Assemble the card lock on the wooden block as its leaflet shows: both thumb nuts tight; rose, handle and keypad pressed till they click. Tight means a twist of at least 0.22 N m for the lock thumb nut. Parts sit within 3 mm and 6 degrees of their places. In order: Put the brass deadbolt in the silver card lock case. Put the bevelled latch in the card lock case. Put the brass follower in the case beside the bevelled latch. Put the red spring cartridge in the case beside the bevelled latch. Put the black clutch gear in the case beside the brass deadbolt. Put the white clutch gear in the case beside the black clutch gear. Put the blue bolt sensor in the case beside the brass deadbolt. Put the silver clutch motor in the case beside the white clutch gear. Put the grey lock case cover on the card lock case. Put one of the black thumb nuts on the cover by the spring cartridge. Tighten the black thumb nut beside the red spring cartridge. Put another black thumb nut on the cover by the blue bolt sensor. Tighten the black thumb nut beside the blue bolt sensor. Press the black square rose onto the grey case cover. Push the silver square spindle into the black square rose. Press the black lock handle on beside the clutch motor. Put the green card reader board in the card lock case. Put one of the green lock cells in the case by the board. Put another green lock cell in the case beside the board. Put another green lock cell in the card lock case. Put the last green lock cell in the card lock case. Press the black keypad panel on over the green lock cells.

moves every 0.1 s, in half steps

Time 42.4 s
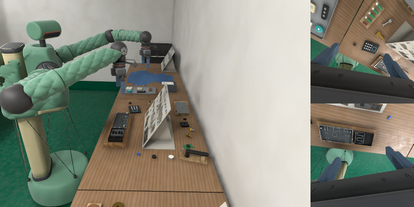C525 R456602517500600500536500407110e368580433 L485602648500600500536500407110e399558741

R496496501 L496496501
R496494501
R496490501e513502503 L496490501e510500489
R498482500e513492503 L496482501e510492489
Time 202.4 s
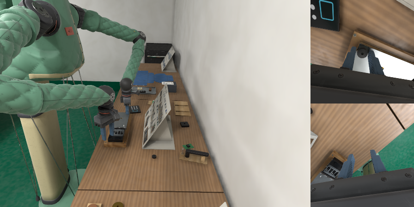C525 R449640457500600500446500416040e391539356 L456671580500600500518500402031e468554689

L498488502
L498470502
L505456485500496500500
L516454458500486500500
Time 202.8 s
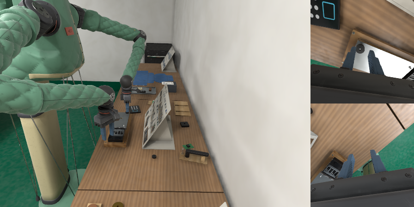C525 R449640458500600500445500416040e391539356 L457665578500600500520500402031e468552689

L525456432500476500500
L534462411500470500500
L538464397500464500500e549520416
L541468394500462500500e548520411
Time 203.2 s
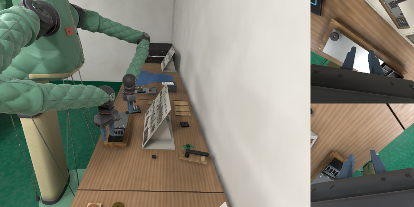C525 R449640457500600500445500416040e391539356 L463658560500600501540501408031e477555676

L541470394500462498509e544522411
L539472393498462498500e538524408
L539474393498464500500
L541476396500464500500
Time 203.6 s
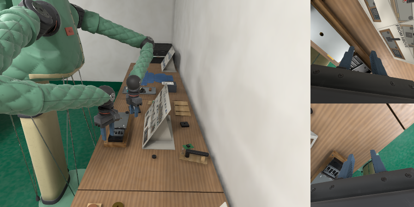C525 R449640457500600500446500416040e391539356 L474651533499600501567501426040e485560656

L541480394500462498500
L541482394498464498500
L541484392498464500500
L541488392498462500500
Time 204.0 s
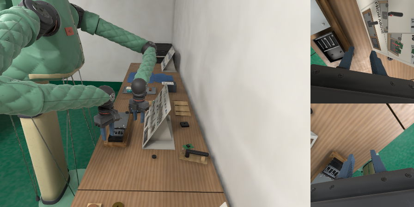C525 R449640457500600500446500416040e391539356 L483648509499600501585501447040e489565634

L541494394498462498500
L541502392500464498500
L541514396500464498500
L540530398498462498500
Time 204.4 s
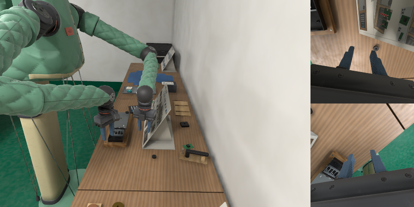C525 R449640457500600500446500416040e391539356 L492650485499600501596501474040e490571611

L539552416498464498500
L537578436498466498500
L535590464498476498500
L538586493498488498500
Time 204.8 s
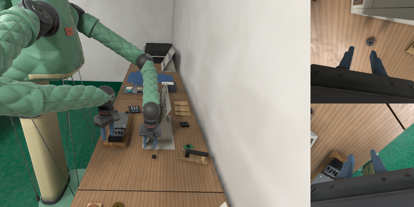C525 R449640457500600500446500416040e392539356 L500668472499600501600501495040e484580595

L537572511
L529552518
L516530513
L507510507
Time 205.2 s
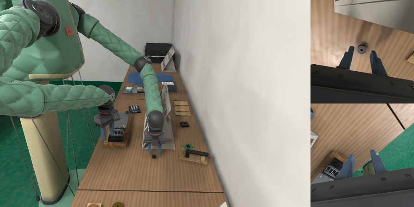C525 R449640458500600500446500416040e391539356 L506678474499600500600501496040e482584593

hold
hold
hold
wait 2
L497496504
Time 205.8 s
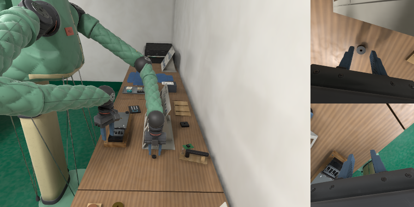C525 R449640457500600500446500416040e391539356 L506678474500600500600500496040e482584593

hold
hold
hold
L496504499500508500500
L494512497500514500500
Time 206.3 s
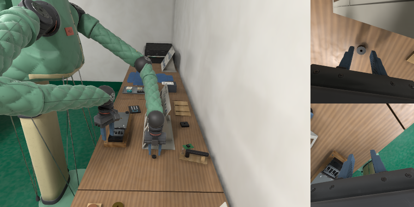C525 R449640458500600500446500416040e391539356 L506678474500600500600500493040e482584593

L494516499
L496516501
L498510502
L498502502
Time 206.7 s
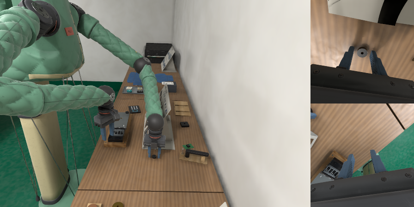C525 R449640457500600500446500416040e391539356 L505682474500600500599500490040e481585591

hold
L498498502498500500460
hold
hold
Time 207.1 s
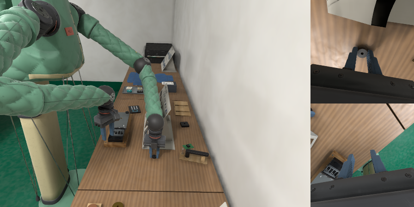C525 R449640458500600500446500416040e391539356 L505682474500600500599500490024e481585592

hold
hold
hold
L497482504
L496466501500498500500
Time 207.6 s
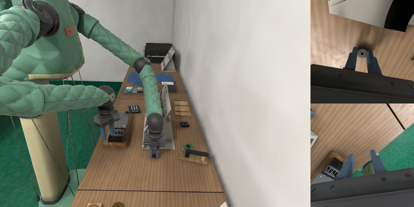C525 R449640457500600500446500416040e391539356 L505680474500600500599500490023e481585592

L492442490500480500500
L483424482500460500500
L466406487500442500500
L448404504502434500500
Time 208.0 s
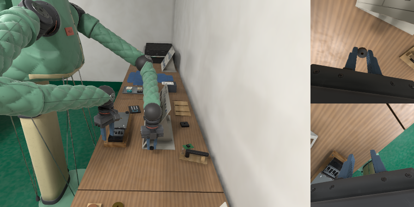C525 R449640457500600500446500416040e391539356 L501666471500600499599500517023e483582594

L441414540502428500500
L437430575500426500500e489526575
L438454598500428502500
L439468606502428502500
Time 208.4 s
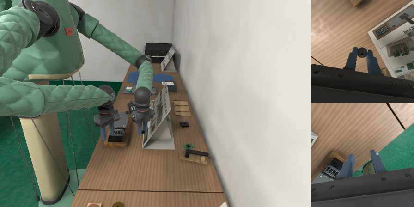C525 R449640458500600500446500416040e392539356 L487650488500600499570500571023e481586612

L439482606502430502500
L435492604502428500500
L431506605502426500500
L427518602502428500500
